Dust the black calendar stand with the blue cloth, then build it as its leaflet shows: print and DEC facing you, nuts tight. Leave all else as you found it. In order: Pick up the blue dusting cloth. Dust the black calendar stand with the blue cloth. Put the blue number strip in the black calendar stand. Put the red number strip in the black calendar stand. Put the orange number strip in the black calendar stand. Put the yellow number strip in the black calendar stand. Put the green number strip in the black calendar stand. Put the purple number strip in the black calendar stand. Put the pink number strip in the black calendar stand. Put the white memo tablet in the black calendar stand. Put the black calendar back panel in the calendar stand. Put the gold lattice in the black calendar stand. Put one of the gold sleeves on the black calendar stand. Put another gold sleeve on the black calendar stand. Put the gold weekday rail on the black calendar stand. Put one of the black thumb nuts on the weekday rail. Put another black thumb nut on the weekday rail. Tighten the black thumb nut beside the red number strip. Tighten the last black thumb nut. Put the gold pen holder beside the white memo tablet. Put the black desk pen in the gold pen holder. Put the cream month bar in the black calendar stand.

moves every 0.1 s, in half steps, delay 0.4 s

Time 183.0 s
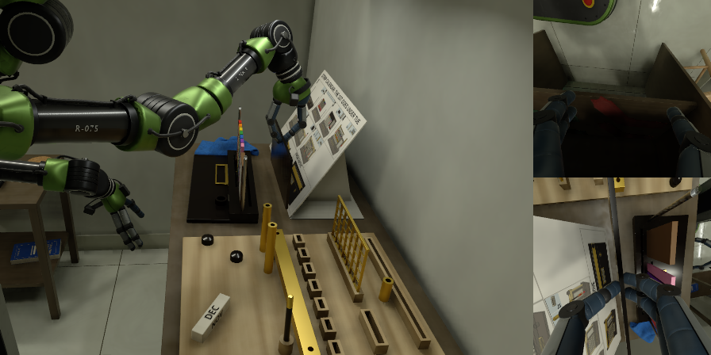C529 R516608510489599493401489489000t500491645i512508646m488508646e457579446 L423682507547588507485500599126t500572646i512429647m488429647e319609467

hold
hold
R473484512
R445470526
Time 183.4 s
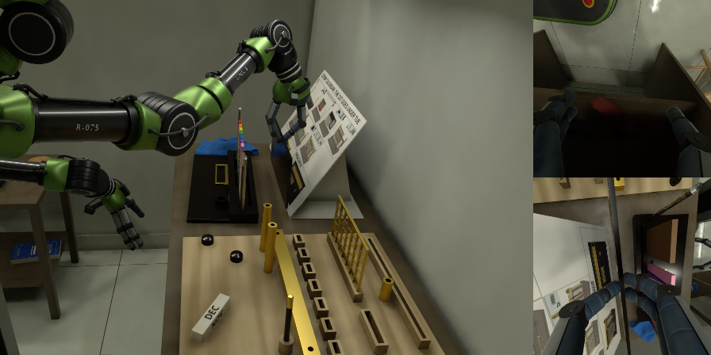C529 R516608510489599493401489489000t500491645i512508646m488508646e457579446 L423682507547588507485501599126t500572646i512429647m488429647e319609467

R405464546500502498500
R383470559500504498500
R394500551
R424528535500504498500
R458536516
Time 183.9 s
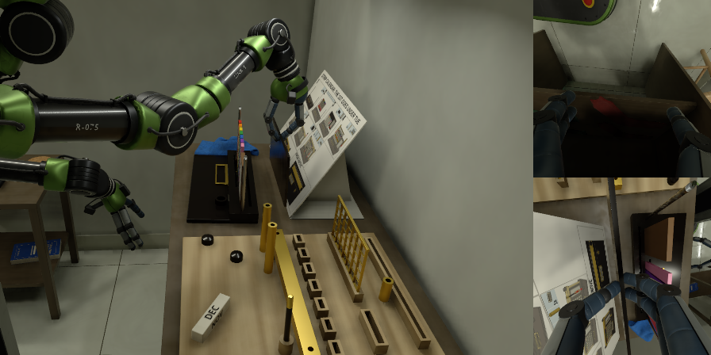C529 R514607512489599493401489489000t500491645i512508646m488508646e455578447 L423682507547588507485501599126t500572646i512429647m488429647e319609467

hold
hold
hold
hold
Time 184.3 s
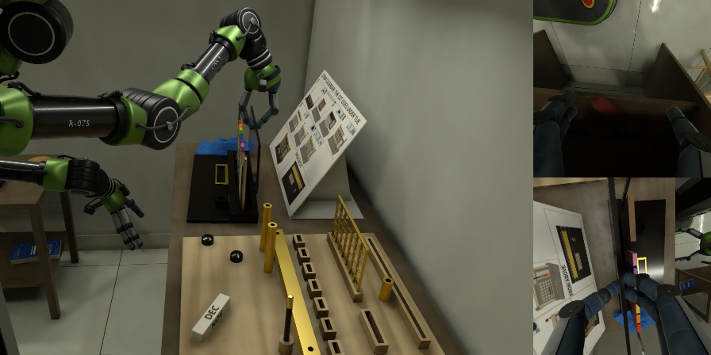C529 R498605520490599493401490491000t500491645i512508646m488508646e447580452 L423682507547588507485501599126t500572646i512429647m488429647e319609467

hold
hold
R500500498498498500500
R502506500498498498500
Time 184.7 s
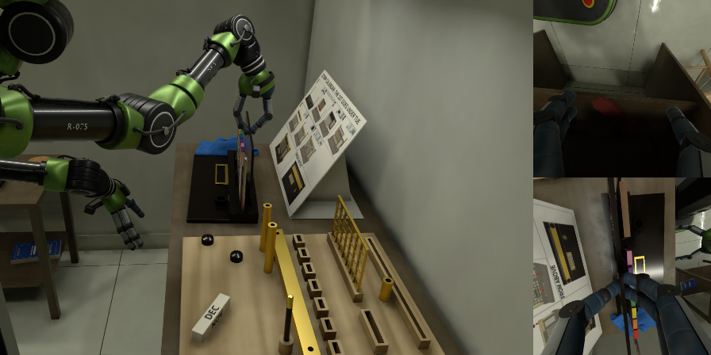C529 R496609521491599493401490492000t500491645i512508646m488508646e445582452 L423682507547588507485501599126t500572646i512429647m488429647e319609467

R502508500
R500510500
R500510498
R500512498498500500500
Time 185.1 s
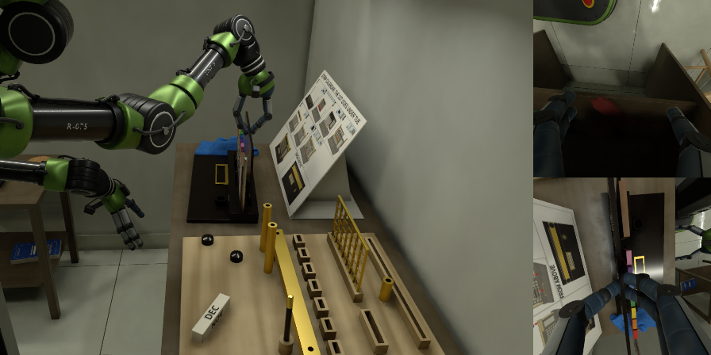C529 R495609521491599493401490492000t500491645i512508646m488508646e445582452 L423682507547588507485501599126t500572646i512429647m488429647e319609467

R500510500498500502500
R503510504
R503506506501500504500
R505504507501500506500t500514493m500487494
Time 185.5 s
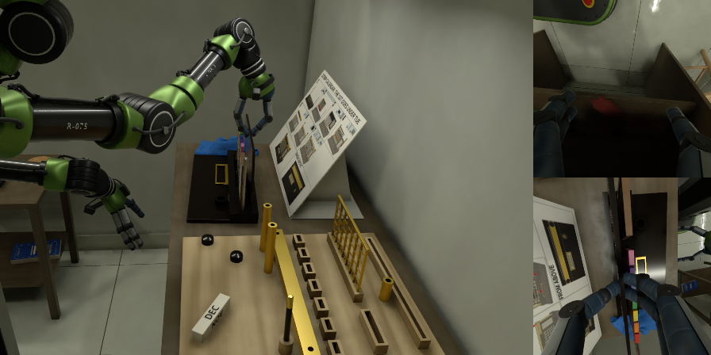C529 R496611521491599492401491491000t500491645i512508646m488508646e445582452 L423682507547588507485501599126t500572646i512429647m488429647e319609467

R506502503503500508500
R508506499503500508500
R507508495505500507500
R505506493505500505500
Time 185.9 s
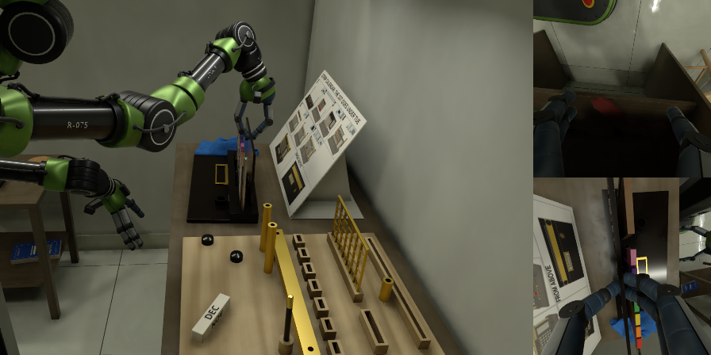C529 R496613522490599491401489491000t500491645i512508646m488508646e446580452 L423682507547588507485501599126t500572646i512429647m488429647e319609467

R503504490506500503500
R500500488506500501500
R500498486506500501500
hold
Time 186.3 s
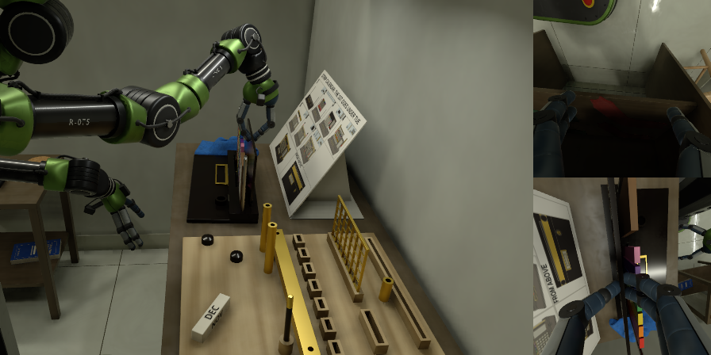C529 R498614523486599493402485491001t500491645i512508646m488508646e448578452 L423682507547588507485501599126t500572646i512429647m488429647e319609467

hold
hold
hold
R497498496t500511495i500490496m500490496
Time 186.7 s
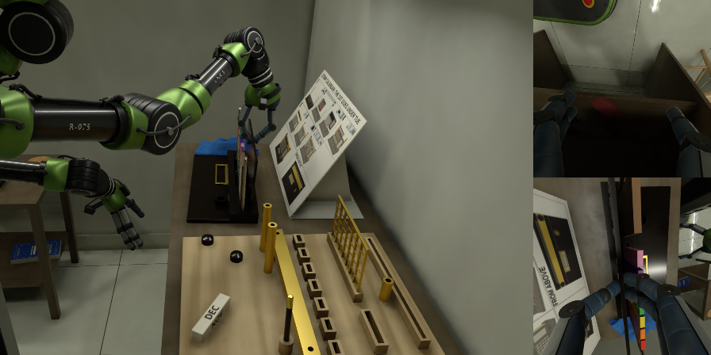C529 R498615521484599496402484490001t500491645i512508646m488508646e448582450 L423682507547588507485501599126t500572646i512429647m488429647e319609467

Rt500504499i500497499m500497499
Rt500499500i500501500m500501500
Rt500498500i500502500m500502500
Rt500497500i500503500m500503500
Rt500497500i500504500m500504500
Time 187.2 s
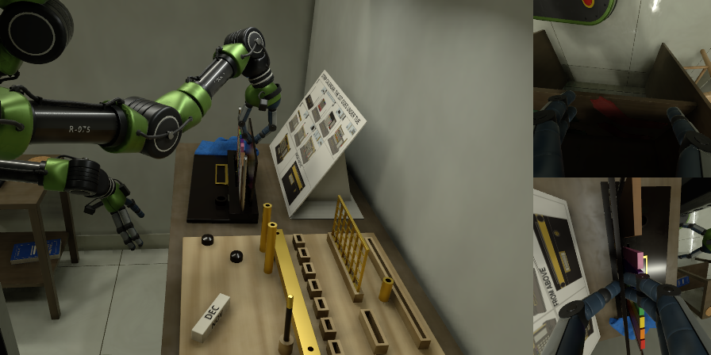C529 R498615521484599497402484490001t500490645i512508646m488508646e448583450 L423682507547588507485501599126t500572646i512429647m488429647e319609467

Rt500497500i500504500m500504500
Rt500498500
R498496498t500498500m500502500
R498480498
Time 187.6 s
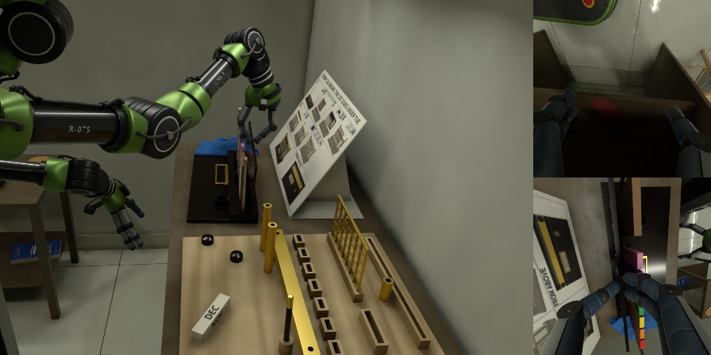C529 R498615521484599497402484490006t500488645i512511647m488511647e448583450 L423682507547588507485501599126t500572646i512429647m488429647e319609467

R498464498
R498464498
R498476498
hold
R500494498
